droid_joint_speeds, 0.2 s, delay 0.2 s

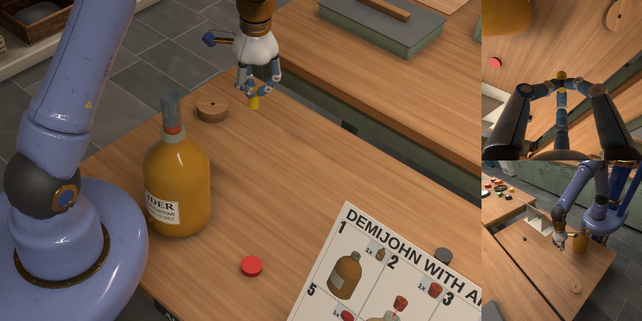R joints -3 30 -1 93 1 56 -5, 557 15 239, 3 0 -100, 99 10 3, 9, tips 0 -11 146, 11 6 146, -11 7 146. Torso joints 518. Base. Camera -231 -662 1080, 52 47 -71, 68 -73 2

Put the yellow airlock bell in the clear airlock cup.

[-0.04, -0.61, 0.01, 0.29, -0.02, 0.32, 0.06, 1.00, 0.000, 0.000, 0.000, 0.000, 0.000, 0.000, 0.000, 0.000, 0.000, 0.000, 0.000, 0.000, 0.00]
